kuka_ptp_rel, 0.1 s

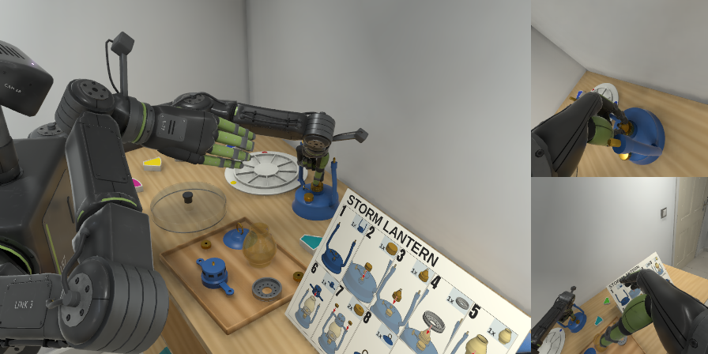R joints 118 34 -61 126 -104 93 -43, 378 -7 452, 34 73 -60, 91 -41 2, 96, tips 15 -12 123, 21 106 124, 4 106 125, -13 107 122, -28 104 102. L joints 88 35 -93 52 55 -96 105, 617 418 89, 0 0 -100, -3 -100 0, 0, tips 8 -38 125, 25 -56 126, 7 -45 69, -9 -41 62, -21 -40 56. Torso joints 358. Base. Camera 414 -817 870, 5 85 -53, 100 -7 -2

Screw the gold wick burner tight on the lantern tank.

L: SET_thumb({thumb_x -2.1, thumb_y 1.2, thumb_z 0.0})
L: SET_index({index_x 2.4, index_y -2.2, index_z 0.1})
